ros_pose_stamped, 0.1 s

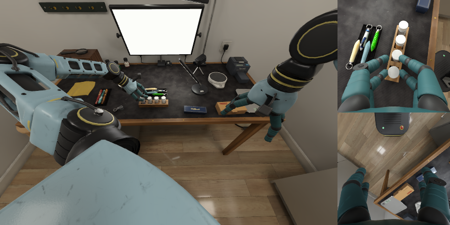R 411 16 276, 0 0 -100, 0 100 0, 112, tips 19 -66 131, 19 66 131, -19 66 131, -19 -66 131. L 365 514 83, 47 -30 -83, -54 -84 0, 19, tips 19 18 131, 19 -17 131, -19 -19 131, -19 19 131. Camera 107 55 558, 45 43 -79, 69 -72 0
right_pose: {position: {x: 0.4113, y: 0.0161, z: 0.2759}, orientation: {x: 0.000, y: -1.000, z: 0.001, w: 0.001}}
right_gripper: {position: 0.1117}
right_thumb: {thumb_x: 0.0186, thumb_y: -0.0658, thumb_z: 0.1312}
right_index: {index_x: 0.0186, index_y: 0.0657, index_z: 0.1312}
right_middle: {middle_x: -0.0186, middle_y: 0.0657, middle_z: 0.1312}
right_ring: {ring_x: -0.0186, ring_y: -0.0657, ring_z: 0.1312}
left_pose: {position: {x: 0.3651, y: 0.5140, z: 0.0826}, orientation: {x: 0.917, y: -0.271, z: 0.281, w: 0.082}}
left_gripper: {position: 0.0190}
left_thumb: {thumb_x: 0.0186, thumb_y: 0.0178, thumb_z: 0.1313}
left_index: {index_x: 0.0186, index_y: -0.0174, index_z: 0.1309}
left_middle: {middle_x: -0.0186, middle_y: -0.0192, middle_z: 0.1315}
left_ring: {ring_x: -0.0186, ring_y: 0.0190, ring_z: 0.1314}

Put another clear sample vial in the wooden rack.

right_pose: {position: {x: 0.4113, y: 0.0162, z: 0.2759}, orientation: {x: 0.000, y: -1.000, z: 0.001, w: 0.000}}
left_pose: {position: {x: 0.3653, y: 0.5142, z: 0.0756}, orientation: {x: 0.917, y: -0.270, z: 0.281, w: 0.081}}
left_gripper: {position: 0.0191}
left_thumb: {thumb_x: 0.0186, thumb_y: 0.0180, thumb_z: 0.1313}
left_index: {index_x: 0.0186, index_y: -0.0177, index_z: 0.1310}
left_middle: {middle_x: -0.0186, middle_y: -0.0102, middle_z: 0.1284}
left_ring: {ring_x: -0.0186, ring_y: 0.0111, ring_z: 0.1293}
